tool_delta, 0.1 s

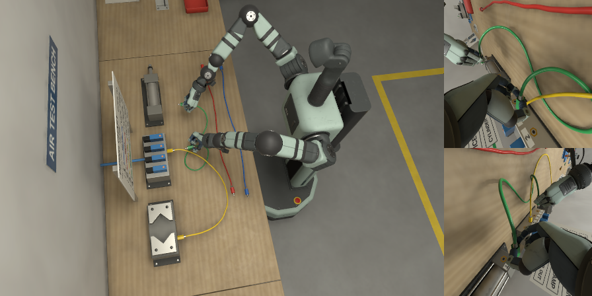R -93 1432 835, -68 72 11, 2 17 -99, 5, tips 15 26 90, 17 49 91, 5 37 53, -8 36 47. L -53 1462 632, -61 72 -33, 30 -18 -94, 5, tips 15 -26 91, 15 -48 92, 5 -37 53, -8 -36 47. Base. Camera 1522, 6 92 40, 100 -6 0

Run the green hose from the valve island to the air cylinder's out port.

R484501523494499494495t501510495i500491495m500500501r500500500 L482470507505499506495t503478486i504518487m500500501r500500500 B500500500
